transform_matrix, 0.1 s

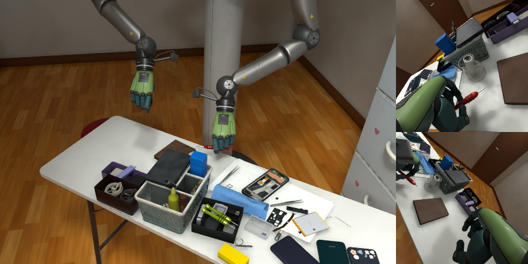R 394 -131 125, 5 1 -100, 93 35 5, 10, tips 18 29 106, 18 65 107, 7 43 74, -10 40 66, -22 39 59. L 413 142 41, 5 2 -100, -96 -27 -5, 0, tips 18 -35 105, 19 -56 107, 6 -44 63, -10 -41 57, -21 -40 51. Camera 1317 447 811, -75 -31 -59, -39 92 1
right matrix: -0.354 0.934 0.052 0.394 0.935 0.353 0.013 -0.131 -0.006 0.053 -0.999 0.125; gripper: 0.010; thumb: 0.018 0.029 0.106; index: 0.018 0.065 0.107; middle: 0.007 0.043 0.074; ring: -0.010 0.040 0.066; little: -0.022 0.039 0.059
left matrix: 0.272 -0.961 0.050 0.413 -0.962 -0.271 0.016 0.142 -0.002 -0.053 -0.999 0.041; gripper: 0.000; thumb: 0.018 -0.035 0.105; index: 0.019 -0.056 0.107; middle: 0.006 -0.044 0.063; ring: -0.010 -0.041 0.057; little: -0.021 -0.040 0.051

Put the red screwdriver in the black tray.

right middle: 0.006 0.043 0.074; little: -0.021 0.040 0.059
left matrix: 0.255 -0.966 0.051 0.417 -0.967 -0.254 0.016 0.155 -0.002 -0.053 -0.999 0.045; thumb: 0.019 -0.041 0.103; index: 0.020 -0.050 0.104; ring: -0.010 -0.043 0.056; little: -0.021 -0.041 0.050
